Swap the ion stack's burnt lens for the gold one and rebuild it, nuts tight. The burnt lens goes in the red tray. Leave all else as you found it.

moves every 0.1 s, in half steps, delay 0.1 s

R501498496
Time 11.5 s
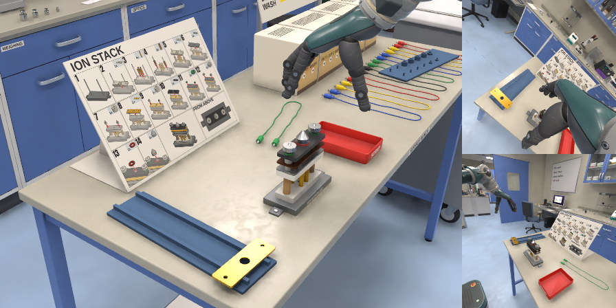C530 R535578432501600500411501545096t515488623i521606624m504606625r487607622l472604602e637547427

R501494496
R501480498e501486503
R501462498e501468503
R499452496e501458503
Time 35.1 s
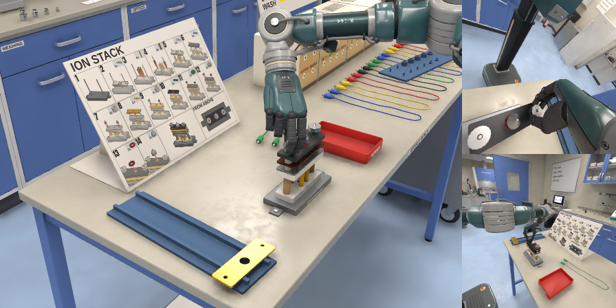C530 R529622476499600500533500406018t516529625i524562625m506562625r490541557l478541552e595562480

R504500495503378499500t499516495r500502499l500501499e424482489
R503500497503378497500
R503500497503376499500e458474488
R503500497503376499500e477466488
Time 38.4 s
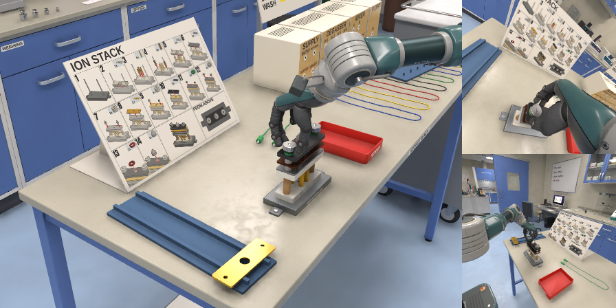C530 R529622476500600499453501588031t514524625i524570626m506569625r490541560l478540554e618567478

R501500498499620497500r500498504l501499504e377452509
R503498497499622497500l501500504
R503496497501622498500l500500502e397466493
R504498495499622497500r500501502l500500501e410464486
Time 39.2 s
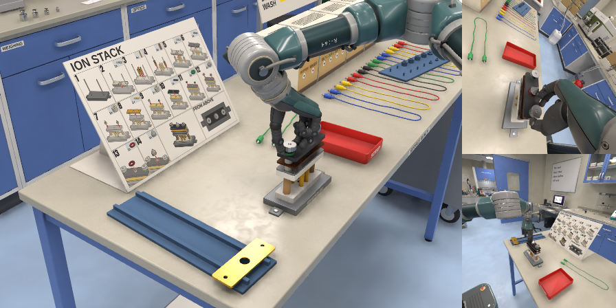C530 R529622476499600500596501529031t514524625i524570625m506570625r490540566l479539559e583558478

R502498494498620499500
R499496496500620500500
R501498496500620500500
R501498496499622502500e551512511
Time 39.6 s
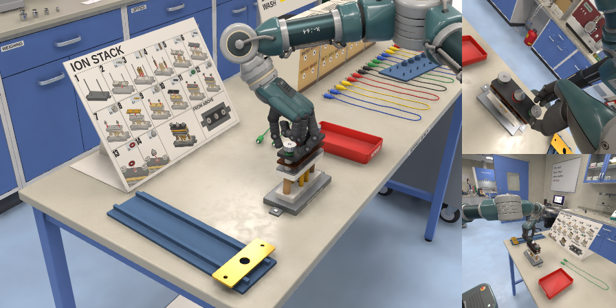C530 R529622475501600501583500445031t514524625i524570625m506570625r490540566l479539559e586560479

R501500496499622502500
R501498498499620502500
R501498498499620502500
R499498497499622502500
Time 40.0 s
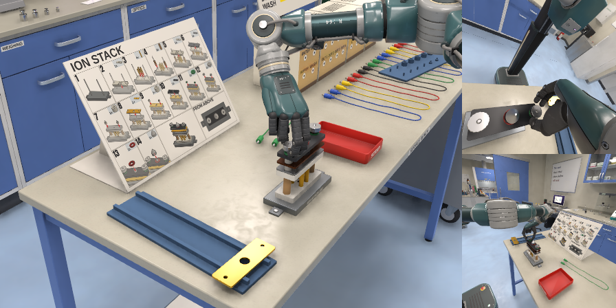C530 R529622475501600500510500401031t514524625i524570625m506570625r490540566l479539559e602564480

R499498497499622502500
R501498496501618503500
R501498496501616503500
R499498497501606504500
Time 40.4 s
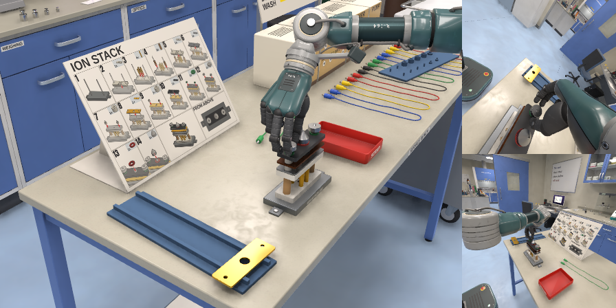C530 R529622476502600500430501429031t514524625i524570625m506570625r490540566l479539559e624570477

R499498497501596504500
R499498497501582503500
R499498496501550503500
hold
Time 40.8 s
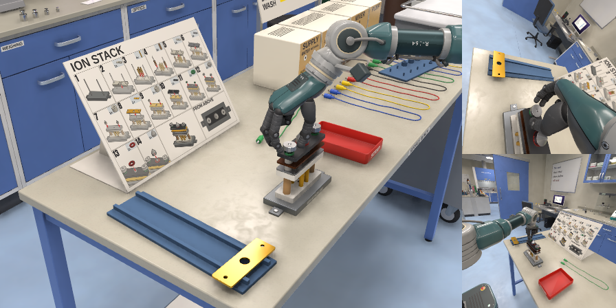C530 R529622476501600499401501486031t514524625i524570625m506570625r490540566l479539559e633575474

hold
Rt501502500
Rt501506500i500496500m500495500
hold
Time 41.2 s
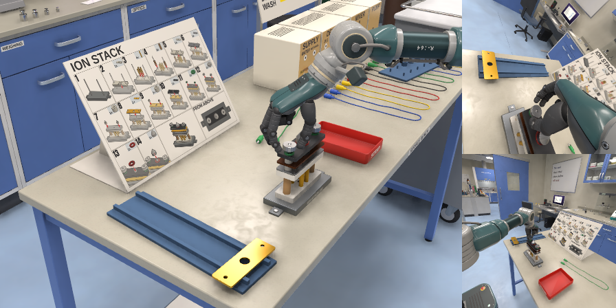C530 R529622476500600500401500489028t515526625i524569625m506568625r490540566l479539559e634575474

Rt500501500i500496500m500495500
Ri500496500m500495500
Ri500496500m500495500
Ri500496500m500498500
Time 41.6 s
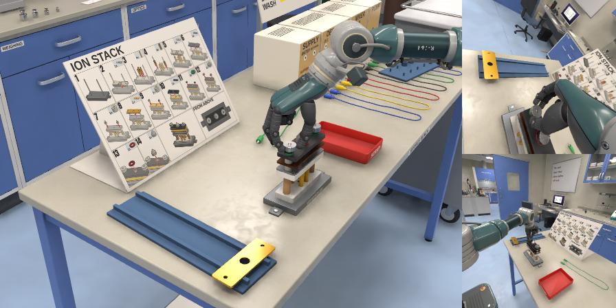C530 R529622476500600500401500489023t515525625i524563625m506562626r490540566l479539559e634575474

R501500496500478500500i500496500m500501499
R503500497501442498500i500496500
R503500497501416498500t500506498i500499499m500497499
R501498498502402501500t501511497i499496498m500494498r500500498l500500498
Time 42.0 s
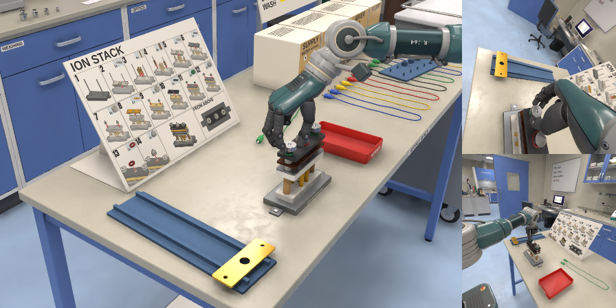C530 R529622475501600500411501455021t515527624i524562626m506563625r490540566l479539559e629573476

R501498496502394501500t501515496i498493498m500492498r500500497l501500497e423468520
R501498496500386500500t500515497i498492498r500500497
R501498496500380500500m500492498r500500497l501501497
R501498496500378500500m500492497r500500497
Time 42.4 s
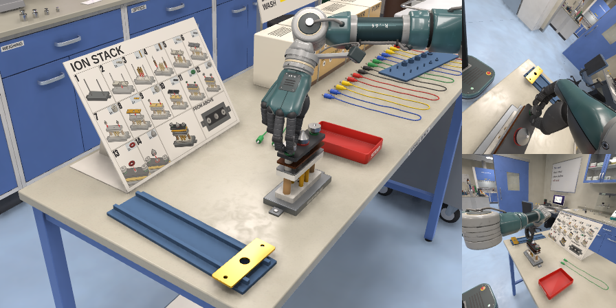C530 R529622475500600500472500404019t516528625i524562626m506562625r490540562l479539556e610566480

R503500497502378501500r500500497l500500498e392472501
R503500497503378499500t499514496r500500497l500500498
R503498497504378499500e410476491
R503500499503376499500r500501498l500501498
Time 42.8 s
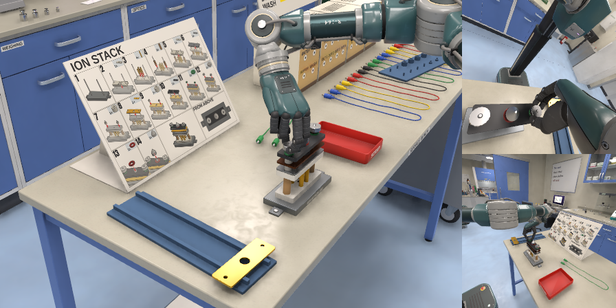C530 R529622475499600500557500418019t516528625i524561625m506561625r490540559l479540553e590561479

R503500499503376499500e445482488
R501500498504376499500e462472487
R501500498504378499500i499494498r499501499l500501499e481460487
R503500499503378499500
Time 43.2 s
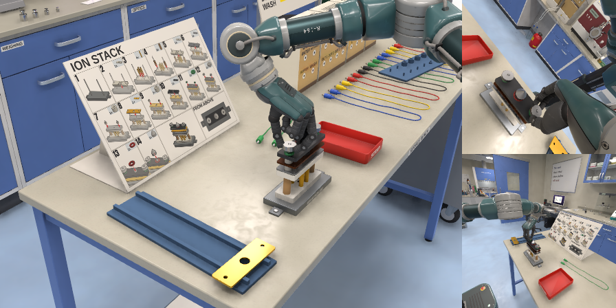C530 R529622476500600500600500493018t516528625i524561625m506561625r490541557l479541552e582555477

R503500499502376501500e515482499
R501500498504376501500t498515496r500501499
R501500498504376501500
R501500498502376501500
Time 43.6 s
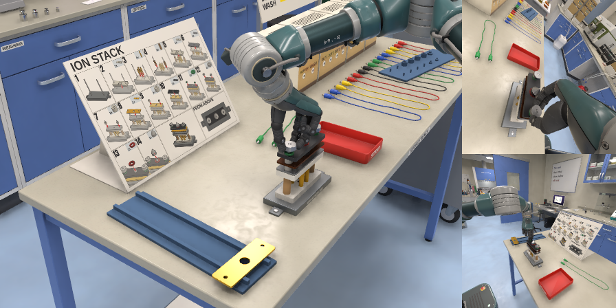C530 R529622476500600499568500574018t516528625i524561625m506561625r490542556l478542551e589553477

R501500498502376501500
R501500496501376503500
R501500496501376503500
R499500496503380503500t497514496r500501499
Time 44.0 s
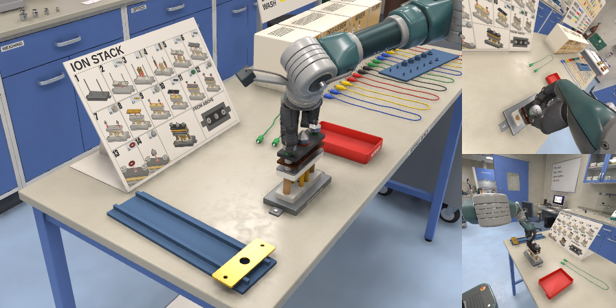C530 R529622476501600498485502599018t516528625i524562625m506561625r490542556l478542551e610560479

R500500494503388503500
R502498494501394503500
R501498496501398504500
R501498496501404504500
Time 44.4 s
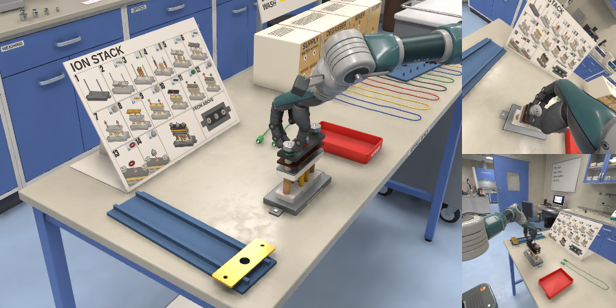C530 R529622476502600499420502559018t516529624i524562626m506562625r490543556l478542551e630572475

R501498496501436504500
R499498497501474504500
hold
R501498498
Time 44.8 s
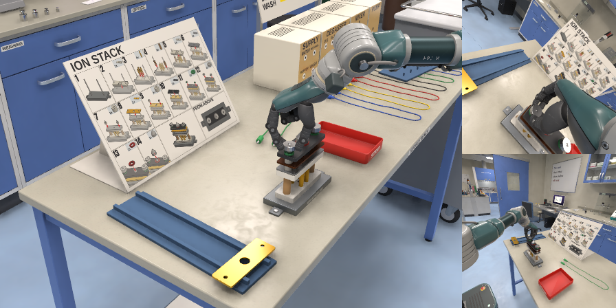C530 R529622476500600500406501534018t515529624i524562625m506562625r490543556l478542551e634575473

Rt497511497i499495498m500493497
R501498498500502500500t499505499i500498499m500497499
R501498498500508500500t500499500i500501500m500501500
R501500496500536500500t500499500m500501500
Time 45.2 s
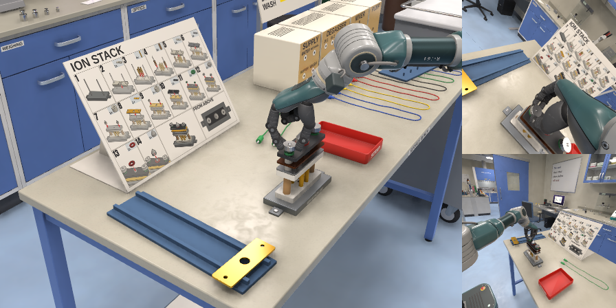C530 R529622476500600499407501537020t515528625i524563625m506563625r490543556l478542551e634575473

R501500496500570500500t500499500i500502500m500502500
R501500498500592500500t500498500i500502500m500502500
R501498498500604500500t500496500i500504500m500505500r500500501
R501498498500612500500t500496500i499505500m500505500r500499502l500498504
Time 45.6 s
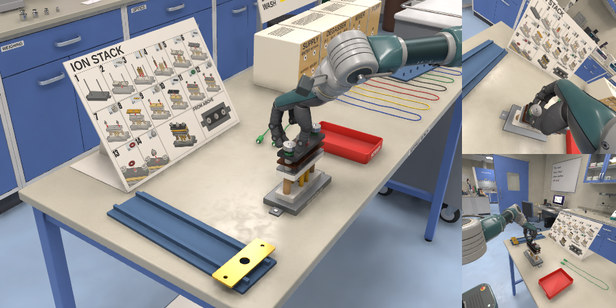C530 R529622476500600499445501584026t515525625i524566626m506566626r490543556l478542551e624569477

R501498496501618498500t500499500i499503500r500498506l500499503
R501498496501622498500r500499504l501499506e377452509
R501498496501622498500r500497504l501499504
R501498496499622497500r500498503l501499504e399470493
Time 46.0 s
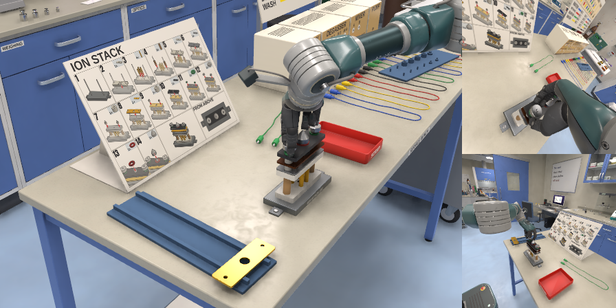C530 R529622476499600500529500596031t515524625i523569626m506569626r490541561l479540557e599560480

R504500495499622497500r500499503l500500502e410466486
R503498497498622499500
R501496496498622499500r500500502l500500501
R501498496498622499500r500501502
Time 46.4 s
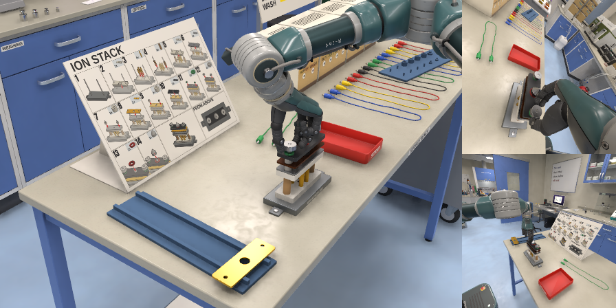C530 R529622476499600500593501538031t515524625i523569626m506569625r490539565l479539559e584556478

R501498496498622499500e484510499
R502498494498622499500
R500498494499620502500
R501500496499620502500
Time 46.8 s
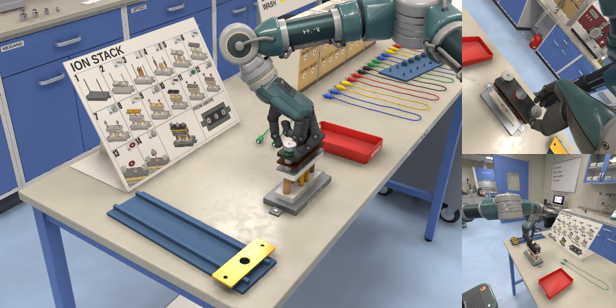C530 R529622475500600501588500452031t515524625i523569626m506569625r490540566l479539560e584559478

R501498498497622501500e556514510
R501498498497622501500
R499498496499622502500
R499498496499622502500
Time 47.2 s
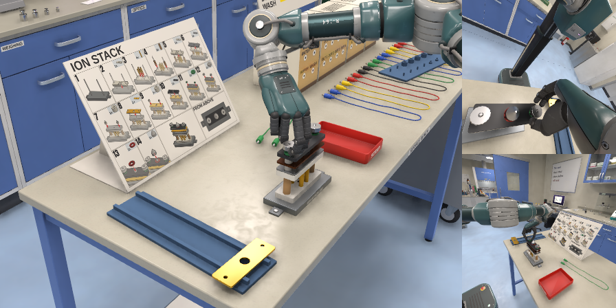C530 R529622475501600500517500402031t515524625i523569626m506569625r490540566l479539560e598562480

R499498496499622502500
R501498498499620502500
R501498498499616502500
R499498497501612503500
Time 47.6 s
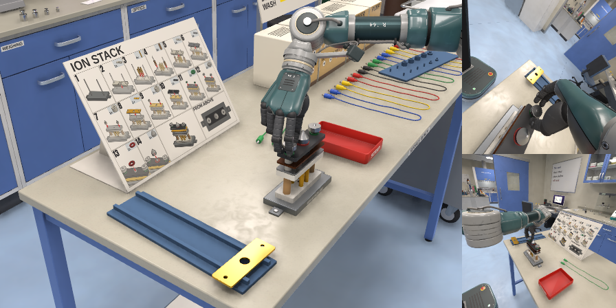C530 R529622476502600499435501424031t515524625i523569626m506569625r490540566l479539560e620569478

R499498496501604503500
R499498496501596504500
R499498497501580504500
R499496497501546503500
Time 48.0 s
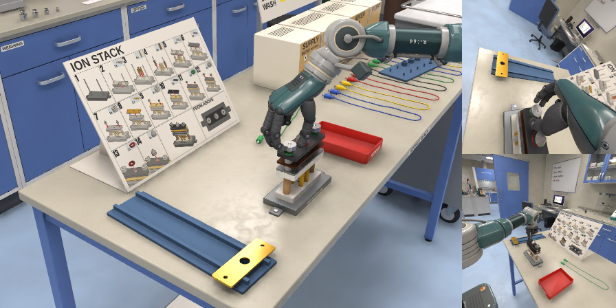C530 R529622476501600499402500483031t515524625i523569626m506569625r490540566l479539560e633574474

hold
hold
R501500496
Rt500505500i500496500m500496500
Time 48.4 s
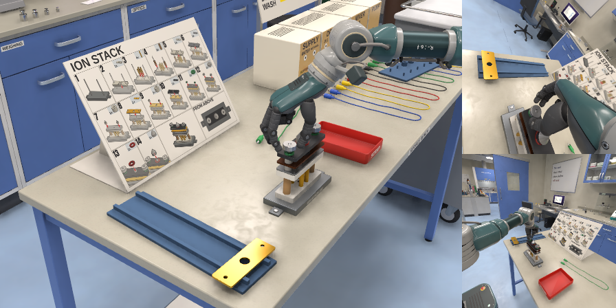C530 R529621476500600500401500489031t515524625i523569626m506569625r490540566l479539560e634575474

Rt500506500i500495500m500495500
Rt500506500i500494500m500495500
Rt500500499i500494500m500495500
Ri500494500m500495500
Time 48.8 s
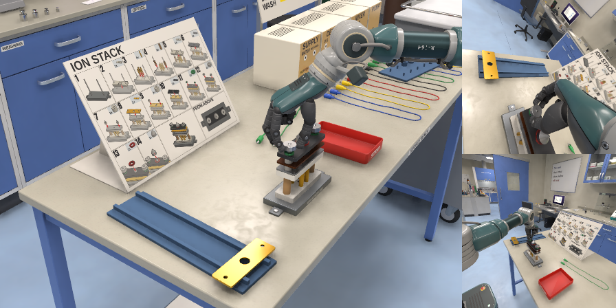C530 R529622476500600500401500489022t515527625i524563626m506564626r490540566l479539560e634575474

Rt500503499i500498499m500499499
Rt501510499i500498499m500499499r500500499l500500499
Rt501516497i499496498m500497498r500500497l500500497
R501498496500490500500t502518496i499493498m500494498l501500497
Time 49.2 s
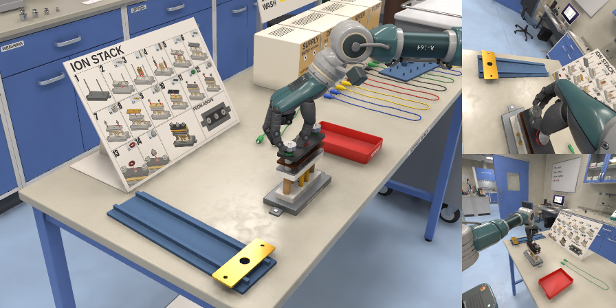C530 R529622476500600500401500489020t515528625i524562626m506563625r490540565l478539558e634575474

R501498496500456500500r500500497
R499498496500424500500i499492497r500500497l501501498
R499500496502408501500t501515495m500493497r500500497l500500498
R501498496502398501500r500500497l500500498e428468520
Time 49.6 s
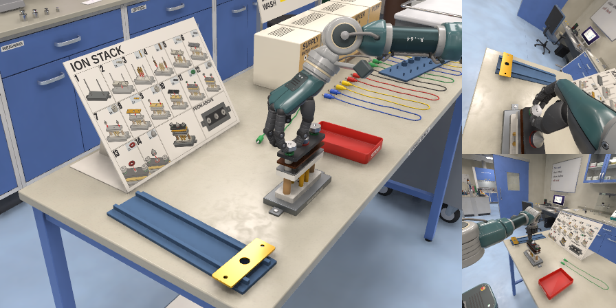C530 R529622476500600500416500446019t515529625i524562625m506562625r490540561l479540555e627572476

R502498494502388501500r500500497l500500498
R502498494502382501500
R502498494501378498500t501514496i498493498m500495498r500501498l500501498
R502498494501376498500t501515496i498492498l500501498
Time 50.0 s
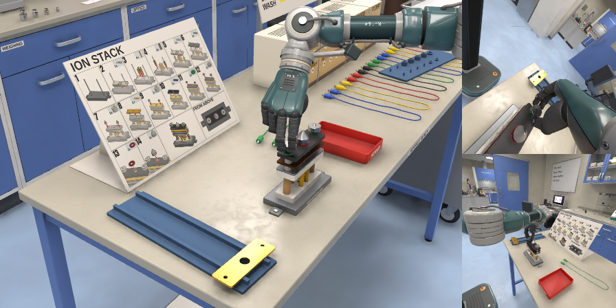C530 R529622476500600500485500401019t515528624i524562625m506562625r491540558l479540553e607565480

R503498497503378499500r499501498e398474497
R503498497503378499500t501516496r499501499l500501499
R503500497503376499500
R503500497503376499500e441484488
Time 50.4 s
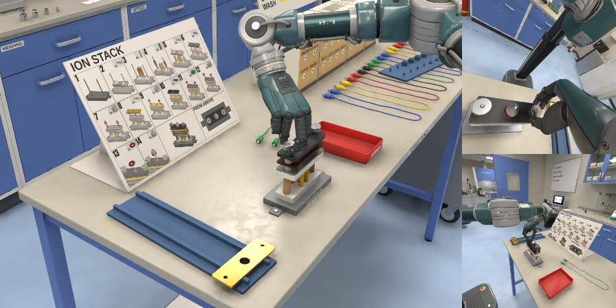C530 R529621475499600500568500427019t516528625i523562625m506561625r490542557l478541551e588561479

R504500499503378499500r500502499e458474488
R503500499503378499500e473462487
R503500499503378499500e489464490
R503500499504376501500
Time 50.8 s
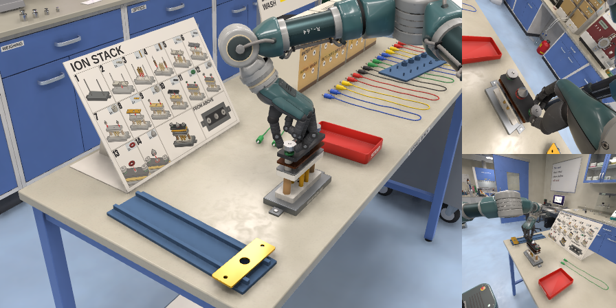C530 R529621476500600499600500507019t516528625i523562625m506561625r490543556l478542551e582554477

R503500499504376501500e531486502
R502500501502378501500t499516495
R500500500502378501500
R501500498502376501500
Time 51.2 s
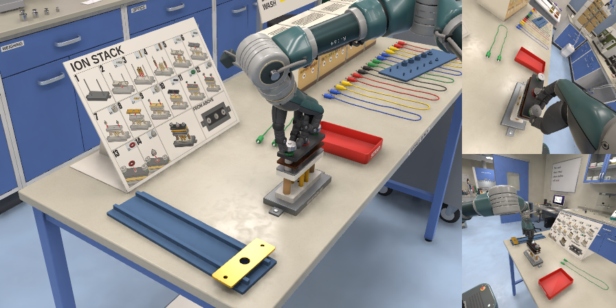C530 R529621476500600499557501582019t516528624i523562625m506561625r490543556l478542551e591553478

R501500498504376501500
R501500498501376503500
R501500498501378503500
R499498496501384503500
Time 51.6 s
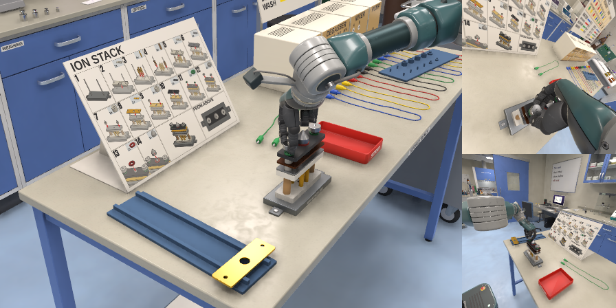C530 R529621476501600499472502596019t516528624i523562625m506561625r490543556l478542551e614562479

R499498496501392503500
R499498496501398504500
R499498496501402504500
R499498496501422504500t499514496
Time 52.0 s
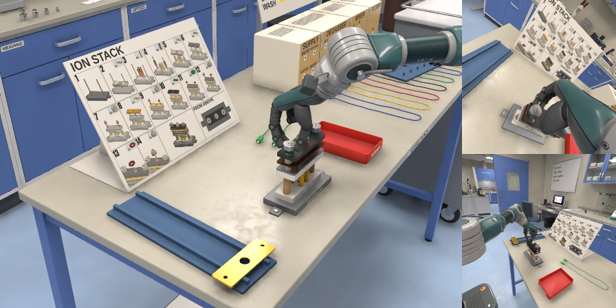C530 R529621476502600499414502551019t515529624i523563626m506562625r490543556l478542551e632574475

R499498497501458504500
hold
Rt499510498i500494498m500497499
hold
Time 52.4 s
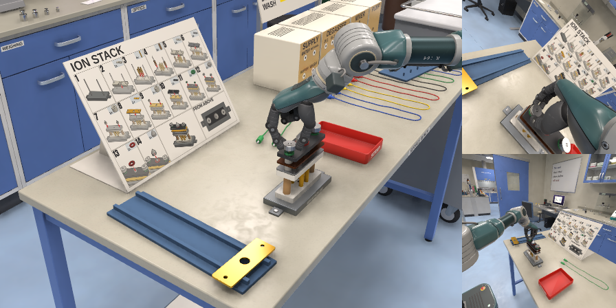C530 R529621476501600500406501534019t514528624i524562625m506562625r490543556l478542551e634575474

Rt500506498i500497499m500498499
R501498496500506500500t501501500i499500500m500499500
R501498496500524500500t501500500i499501500m500501500
R501500496500556500500t500499500i499502500m500502500
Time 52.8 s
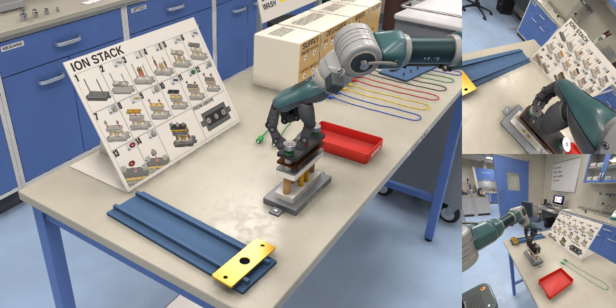C530 R529621476500600499409501541022t514526625i524563625m506563625r490543556l478542551e634575474

R503500497500584500500t500499500i500503500m500502500
R501498498500600500500t500498500i500503500m500502500
R501498498500610500500t500498500i500504500m500503500
R501498498500616500500i500504500m500504500r500499501l500500501
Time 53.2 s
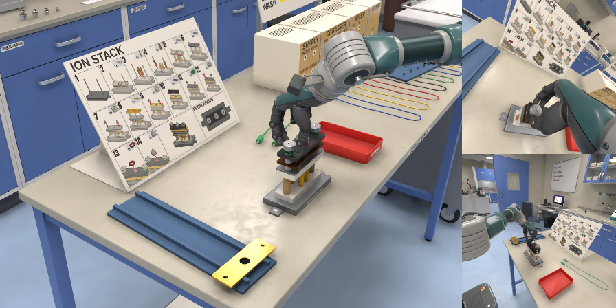C530 R529621476500600499456501590027t514525625i523567625m506566625r490543556l478542551e620567478

R501500498501620498500t501499500r500498503
R501500498499622497500i500501500r500497504l501498505e379458503
R503498497499622497500r500499506l500499503
R504498495499622497500r500499505l501498504e406470489
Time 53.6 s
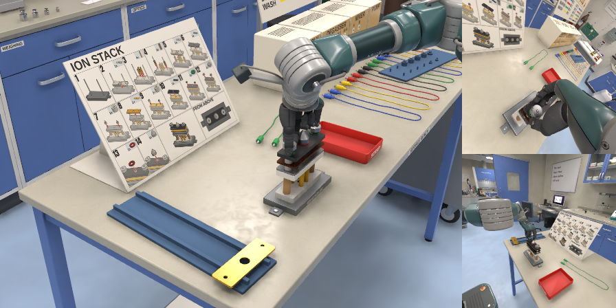C530 R529621476499600499541501591031t515524625i524570626m506569625r490540561l478540555e596559479

R504498495499622497500r500499503l501498503e421466484
R501496496500624500500r500500502l501499503
R501496496498624499500r500500502
R501498496496622499500
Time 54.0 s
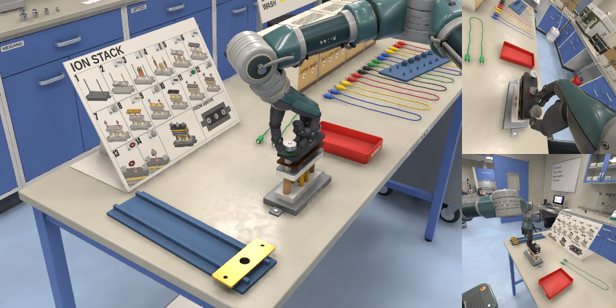C530 R529621476499600501597501525031t515524625i524570626m506569625r490540565l479539558e583556477

R501500496498622499500r500500501l500500501
R501498496498622499500
R501498496497620501500e529510508
R499498496499620502500
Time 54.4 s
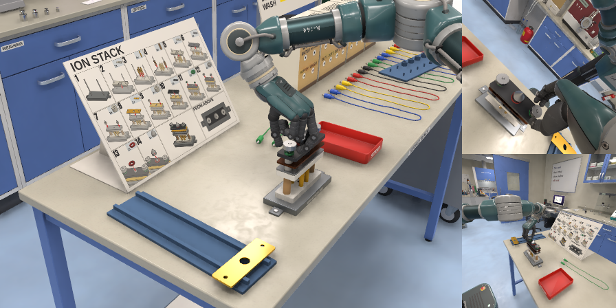C530 R529622476500600500580500441031t515524625i524570626m506569625r490540566l479539559e585559478

R499498496499622502500
R501498496499622502500
R501498498499622502500
R501498498499622502500
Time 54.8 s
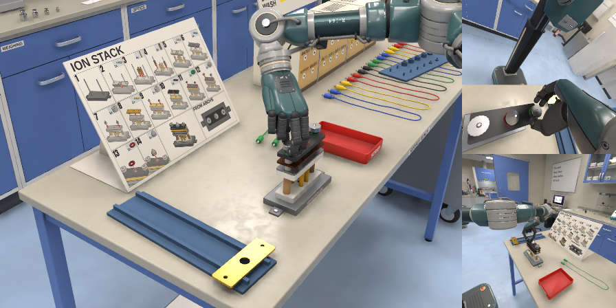C530 R529622475501600501504501400031t515524625i524570626m506569625r490540566l479539559e601563480

R501498496499622502500
R499498496499618502500
R499498497501614504500
R499498497501608504500
